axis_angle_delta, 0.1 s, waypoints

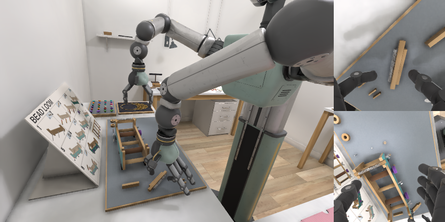R 508 -245 203, 0 0 -100, -91 41 1, 99, tips 0 -59 145, 23 58 147, 0 58 147, -23 58 147. L 515 87 39, 0 0 -100, 60 -80 0, 52, tips 0 42 141, 23 -101 131, 0 -27 131, -23 -102 129. Camera 720 466 456, -43 -82 -37, -90 43 9

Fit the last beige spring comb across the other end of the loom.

right position: 0.1 0.0 0.0; rotation: 0.06 -0.32 -0.94 0.3; gripper: 10.0; thumb: 0.0 0.0 0.0; index: 0.0 -0.1 0.0; middle: 0.0 0.0 0.0; ring: 0.0 0.0 0.0
left position: 0.7 -0.6 0.0; rotation: 0.03 0.04 -1.00 1.5; gripper: 3.3; thumb: 0.0 -1.5 -1.1; index: 0.0 -0.1 -0.1; middle: 0.0 0.3 0.0; ring: 0.0 0.0 0.0
